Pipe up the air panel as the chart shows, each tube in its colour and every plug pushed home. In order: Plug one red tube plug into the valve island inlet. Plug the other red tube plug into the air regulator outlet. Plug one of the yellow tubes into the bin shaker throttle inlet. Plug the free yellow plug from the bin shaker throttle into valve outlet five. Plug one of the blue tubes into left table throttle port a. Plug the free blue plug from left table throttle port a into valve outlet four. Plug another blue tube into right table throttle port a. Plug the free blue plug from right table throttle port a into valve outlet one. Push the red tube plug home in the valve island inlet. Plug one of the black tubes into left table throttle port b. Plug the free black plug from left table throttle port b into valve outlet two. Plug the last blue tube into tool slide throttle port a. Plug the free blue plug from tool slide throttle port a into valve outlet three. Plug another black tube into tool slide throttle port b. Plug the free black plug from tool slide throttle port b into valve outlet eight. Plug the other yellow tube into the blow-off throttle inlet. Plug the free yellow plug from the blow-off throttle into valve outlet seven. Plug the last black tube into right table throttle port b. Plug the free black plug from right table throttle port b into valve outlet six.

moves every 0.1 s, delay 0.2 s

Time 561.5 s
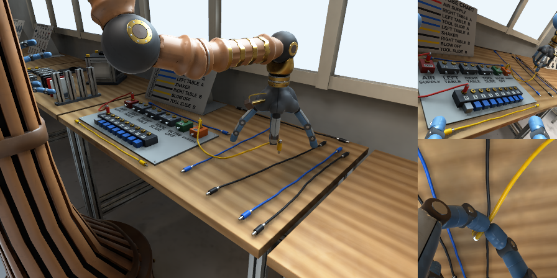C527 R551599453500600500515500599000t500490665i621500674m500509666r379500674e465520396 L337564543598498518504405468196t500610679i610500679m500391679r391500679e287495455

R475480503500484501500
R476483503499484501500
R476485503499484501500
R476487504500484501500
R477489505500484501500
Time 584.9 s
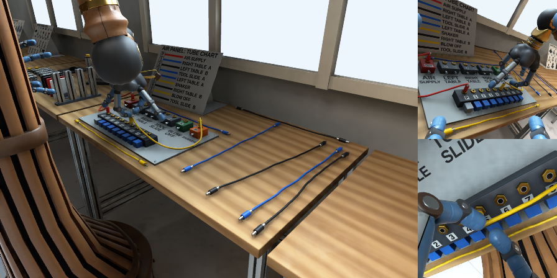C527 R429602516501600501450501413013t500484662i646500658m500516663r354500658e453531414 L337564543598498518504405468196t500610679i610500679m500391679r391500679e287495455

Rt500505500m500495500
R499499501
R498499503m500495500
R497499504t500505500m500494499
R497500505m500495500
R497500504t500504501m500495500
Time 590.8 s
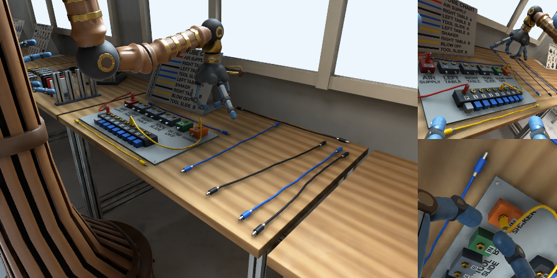C527 R506597519500600500415500447026t500478663i646500657m500523662r354500658e429537448 L337564543598498518504405468196t500610679i610500679m500391679r391500679e287495455

R507502501e499499508
R507502500e505499501
R507502499e507499498
R507503499e507500498
R506505499
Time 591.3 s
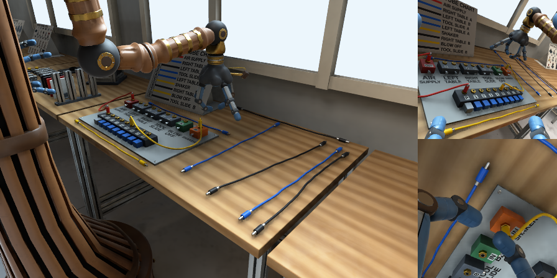C527 R510598519501600500415501448026t500478663i646500658m500523662r354500658e428536453 L337564543598498518504405468196t500610679i610500679m500391679r391500679e287495455

R506505499e506500498
R506504499
R508506498500501500500e507500498
R507506499
R507505499e507499498
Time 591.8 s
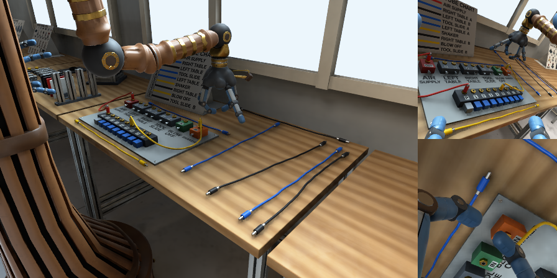C527 R513601518501600500415501448026t500478663i646500657m500523662r354500658e431536453 L337564543598498518504405468196t500610679i610500679m500391679r391500679e287495455

R507505499
R508509498500501499500
R509514498e508500499
R509518499
R509522498501501500500
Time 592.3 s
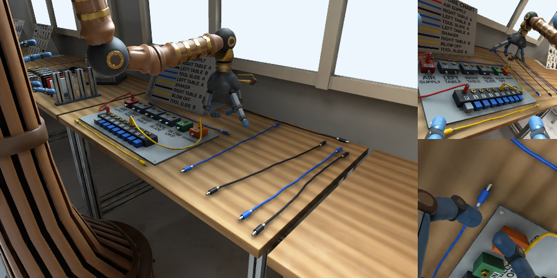C527 R517605518501600500414501449026t500478663i646500657m500523662r354500658e435536454 L337564543598498518504405468196t500610679i610500679m500391679r391500679e287495455

R505521499e506499499
R502519500
R501518499
R500516500
R500513499
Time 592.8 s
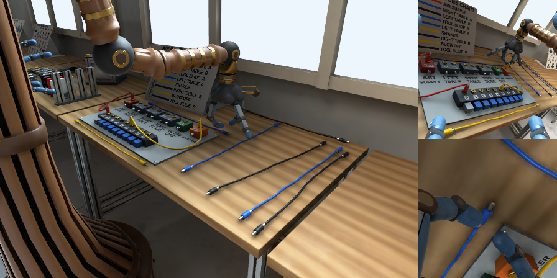C527 R521616517500600500414500450026t500478663i646500658m500523662r354500658e438535454 L337564543598498518504405468196t500610679i610500679m500391679r391500679e287495455

R500510499
R500508500
R500505500
hold
R499500500
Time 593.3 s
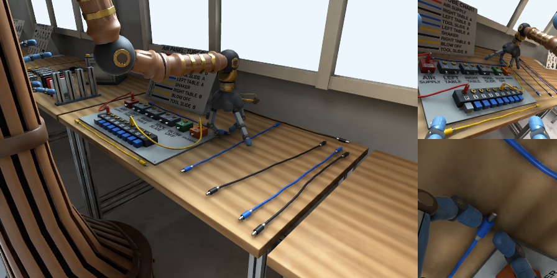C527 R521622518501600500414501449026t500478663i646500658m500523662r354500658e439535455 L337564543598498518504405468196t500610679i610500679m500391679r391500679e287495455

hold
hold
hold
R501500501
R502500504
R504500506e507499503
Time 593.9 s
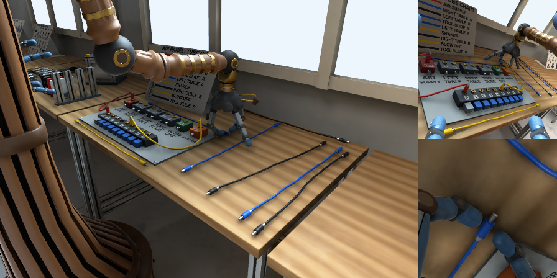C527 R521623518501600500414501450026t500478663i646500657m500523662r354500658e439535455 L337564543598498518504405468196t500610679i610500679m500391679r391500679e287495455

R505500508
R506500508
R505500510
R505500511
R502500510
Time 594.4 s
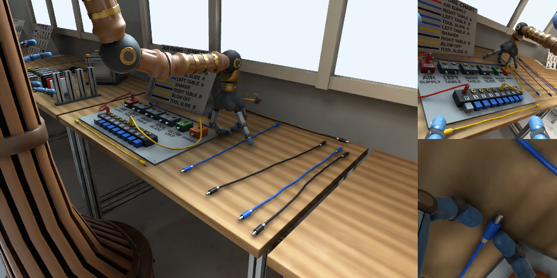C527 R523623522501600500414501450026t500478663i646500657m500523662r354500658e442534457 L337564543598498518504405468196t500610679i610500679m500391679r391500679e287495455

R497500510
R493500510
R492500509
R492499507
R492499506
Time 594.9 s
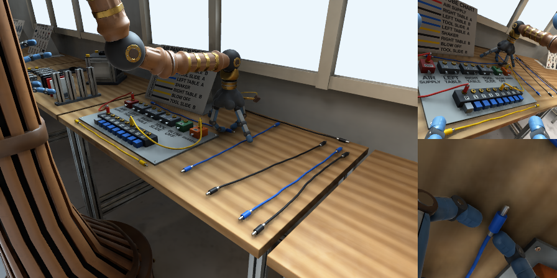C527 R523624528501600500414501449026t500478663i646500658m500523662r354500658e444533461 L337564543598498518504405468196t500610679i610500679m500391679r391500679e287495455

R492500506
R494500505
R495500503
hold
hold
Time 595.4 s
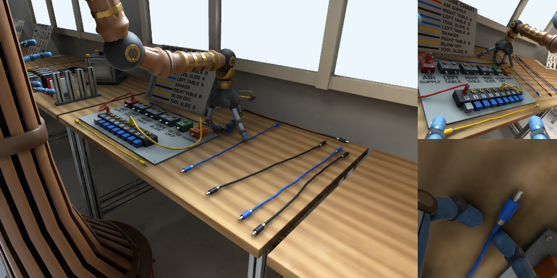C527 R519624531501600500414501450026t500478663i646500658m500523662r354500658e444533461 L337564543598498518504405468196t500610679i610500679m500391679r391500679e287495455

hold
R500499499
Rt500505500m500496500
hold
Rt500505500m500496500
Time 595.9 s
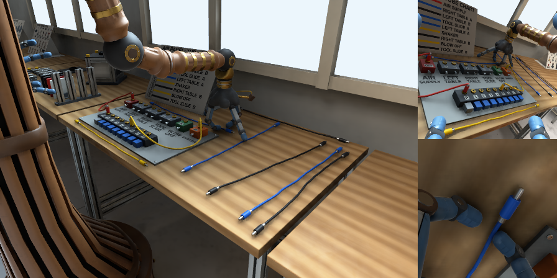C527 R518624531501600500414501450026t500478663i646500658m500523662r354500658e443534461 L337564543598498518504405468196t500610679i610500679m500391679r391500679e287495455

Rt500505500m500495500
Rt500505500m500495500
Rt500505500m500495500
Rt500505500m500495500
Rt500505500m500495500
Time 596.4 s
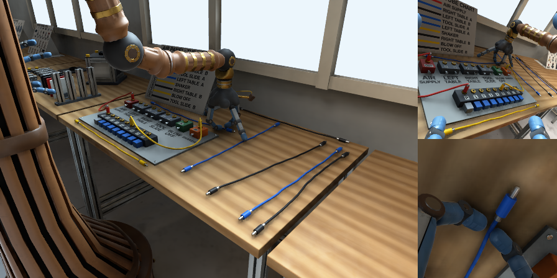C527 R518624531501600500414501450011t500486663i646500658m500517663r354500658e443534461 L337564543598498518504405468196t500610679i610500679m500391679r391500679e287495455

Rt500505500m500495500
Rt500505500m500495500
Rt500505500m500495500
Rt500505500m500494500
Rt500502498m500497498
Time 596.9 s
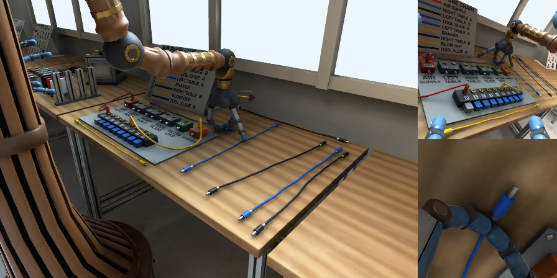C527 R518624531501600500414501450000t500493664i646500657m500511664r354500658e443534461 L337564543598498518504405468196t500610679i610500679m500391679r391500679e287495455

Rt500504496i498500502m500493495r503500503
Rt500506495i494500505m500491493r508500506
Rt500506495i491500508
Ri491500507r508500506
R500501499i492500506r508500506
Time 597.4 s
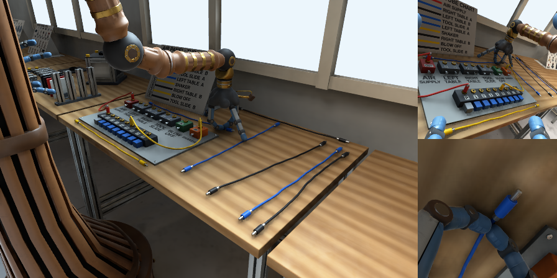C527 R518623531501600500414501449000t500493665i643500661m500511665r359500662e443534461 L337564543598498518504405468196t500610679i610500679m500391679r391500679e287495455

R500501500i492500506r508500505
Ri492500506r508500505
Ri492500506r508500505
hold
Rr507500504
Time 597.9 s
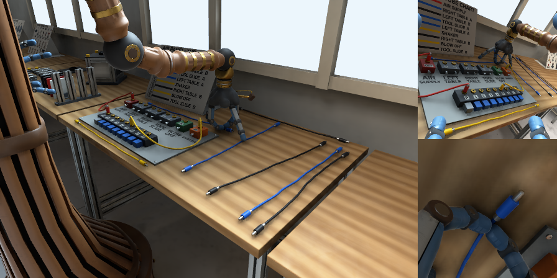C527 R519623531501600500414501450000t500493665i638500664m500511665r368500668e443533461 L337564543598498518504405468196t500610679i610500679m500391679r391500679e287495455

Ri492499506r508500504
Rr507500504
Ri493499505
R500502499i494500504
R500500499
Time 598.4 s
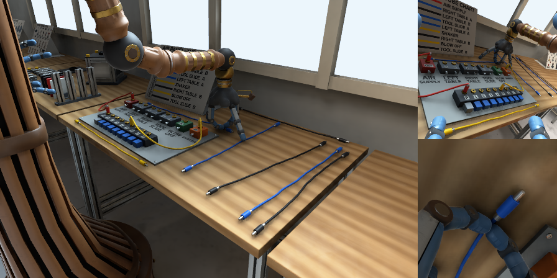C527 R519623531501600500414501450000t500493665i638500665m500511665r372500670e443533461 L337564543598498518504405468196t500610679i610500679m500391679r391500679e287495455

R499498499i494500505r506500504
R499495499i492500505r506500504
R499492499i492500505r505500503
R499490500i495500503
R500489499i495500503
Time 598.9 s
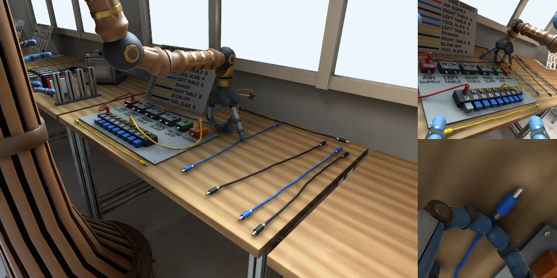C527 R519621531501600500414501450000t500493665i631500669m500511665r377500673e443534461 L337564543598498518504405468196t500610679i610500679m500391679r391500679e287495455

R501488499i495500503
R502486498
R502484497
R503482497i498500501
R504480497
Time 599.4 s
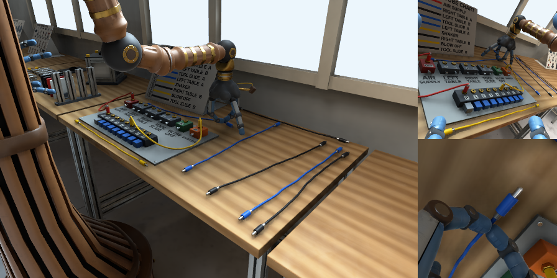C527 R519615531501600501414501449000t500493665i624500673m500511665r379500674e442534460 L337564543598498518504405468196t500610679i610500679m500391679r391500679e287495455

R504482497
R503486498i499500500
R501492498i499500500
Ri499500500
hold
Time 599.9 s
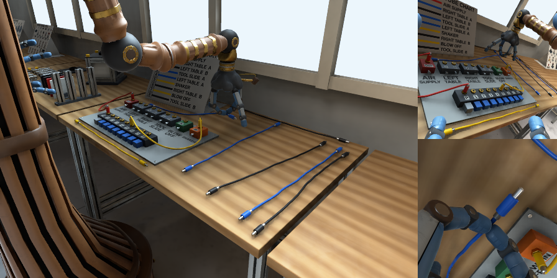C527 R521606529501600501414501450000t500493665i622500674m500511665r379500674e443534459 L337564543598498518504405468196t500610679i610500679m500391679r391500679e287495455

hold
hold
R500499500
hold
R500495499
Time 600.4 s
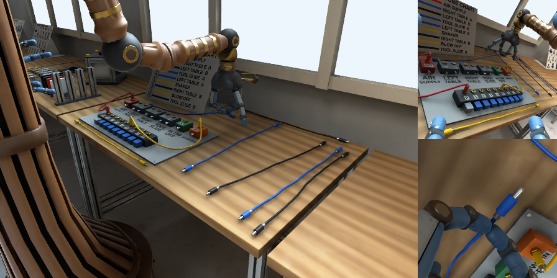C527 R521606529501600500414501450000t500493665i621500674m500511665r379500674e443534459 L337564543598498518504405468196t500610679i610500679m500391679r391500679e287495455

R502489498500502500500
R504481497500503500500
R506474496500504500500
R507470495500505500500
R507467494501505499500
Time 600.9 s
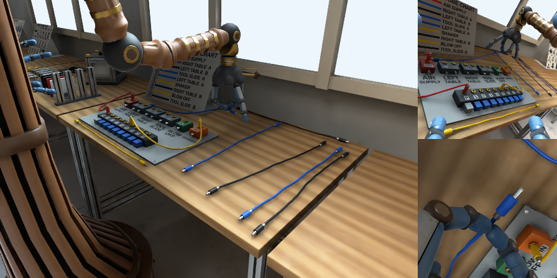C527 R522600529501600500412501452000t500493665i621500674m500511665r379500674e443534460 L337564543598498518504405468196t500610679i610500679m500391679r391500679e287495455

R507464494503504497500
R507462494505504495500
R507461494507504494500
R507460493508503493500
R508459492508503493500
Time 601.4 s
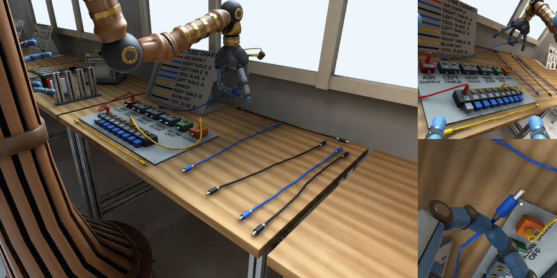C527 R527581526507600506409509460000t500493665i621500674m500511665r379500674e443534458 L337564543598498518504405468196t500610679i610500679m500391679r391500679e287495455

R508460491508504493500
R508461491508503494500
R508462492507503495500
R508463493506503496500
R509464493506503496500
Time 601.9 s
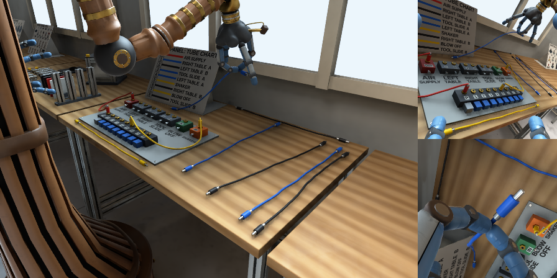C527 R531558522521596520409527469000t500493665i621500674m500511665r379500674e440535453 L337564543598498518504405468196t500610679i610500679m500391679r391500679e287495455

R508465493506502496500
R507465493506502495500
R506466493506503495500
R505467493506503496500
R503469495505503497500
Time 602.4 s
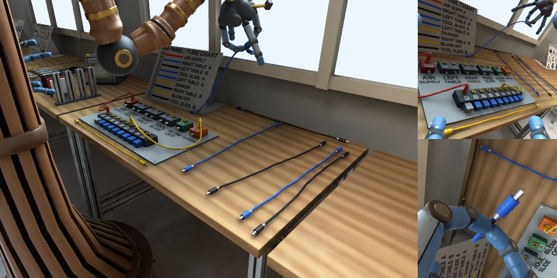C527 R536539518530591530410538477000t500493665i621500674m500511665r379500674e441535453 L337564543598498518504405468196t500610679i610500679m500391679r391500679e287495455

R501471496504503498500
R500473496504503499500
R501474496504502499500
R500475496503502499500
R500476497503503499500
